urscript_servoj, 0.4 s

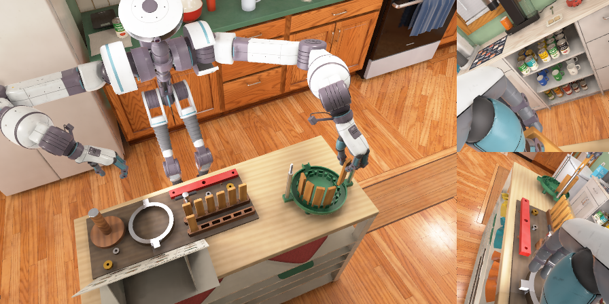R joints 69 92 -32 128 117 -64 -36, 489 -336 203, 0 0 -100, 35 94 0, 60, tips 21 18 153, 30 98 155, 6 98 154. L joints 122 57 -74 84 63 -82 43, 871 454 307, 2 2 -100, -95 -32 -2, 7, tips 22 -44 154, 30 -71 155, 6 -71 155. Torso joints 420. Base. Camera 1389 -124 1252, -60 18 -78, 36 93 -6
servoj([1.2044, 1.6131, -0.5620, 2.2423, 2.0488, -1.1204, -0.6245]) # right
rq_move(127) # right
set_thumb([0.021, 0.018, 0.153]) # right
set_index([0.030, 0.098, 0.155]) # right
set_middle([0.006, 0.098, 0.154]) # right
servoj([2.1251, 0.9956, -1.2914, 1.4705, 1.0943, -1.4225, 0.7561]) # left
rq_move(241) # left
set_thumb([0.022, -0.044, 0.154]) # left
set_index([0.030, -0.071, 0.155]) # left
set_middle([0.006, -0.071, 0.155]) # left
set_torso([0.420])
set_base([0.000, 0.000, 0.0000])

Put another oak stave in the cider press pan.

servoj([1.2054, 1.6163, -0.5612, 2.2427, 2.0512, -1.1197, -0.6264]) # right
set_thumb([0.022, 0.018, 0.153]) # right
set_middle([0.006, 0.099, 0.154]) # right
servoj([2.0120, 1.0323, -1.3454, 1.5407, 1.0042, -1.3140, 0.8946]) # left
rq_move(255) # left
set_thumb([0.023, -0.060, 0.149]) # left
set_index([0.030, -0.062, 0.152]) # left
set_middle([0.006, -0.064, 0.152]) # left
set_base([0.000, 0.000, -0.0002])
